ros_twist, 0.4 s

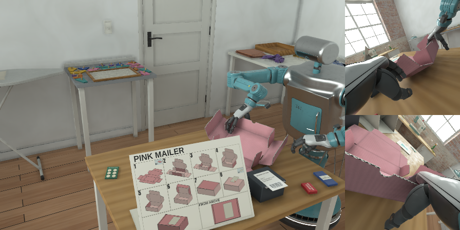R 585 -75 73, -2 1 -100, 98 -18 -2, 96, tips 15 -12 123, 21 104 125, 4 106 125. L 532 252 97, 11 -51 -85, -85 40 -35, 33, tips 15 -24 124, 21 -71 125, 4 -71 125. Base. Camera 1643 997 801, -47 -78 -41, -86 51 1

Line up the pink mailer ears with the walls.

right_twist: {linear: {x: 0.000, y: 0.000, z: 0.000}, angular: {x: 0.00, y: 0.00, z: 0.00}}
right_gripper: {position: 0.096}
right_thumb: {thumb_x: 0.000, thumb_y: 0.000, thumb_z: 0.000}
right_index: {index_x: 0.000, index_y: 0.000, index_z: 0.000}
right_middle: {middle_x: 0.000, middle_y: 0.000, middle_z: 0.000}
left_twist: {linear: {x: -0.027, y: -0.009, z: 0.156}, angular: {x: 0.56, y: -0.14, z: -0.38}}
left_gripper: {position: 0.026}
left_thumb: {thumb_x: 0.000, thumb_y: -0.001, thumb_z: 0.000}
left_index: {index_x: 0.000, index_y: 0.003, index_z: 0.000}
left_middle: {middle_x: 0.000, middle_y: 0.003, middle_z: 0.000}
cmd_vel: {linear: {x: 0.000, y: 0.000}, angular: {z: 0.000}}
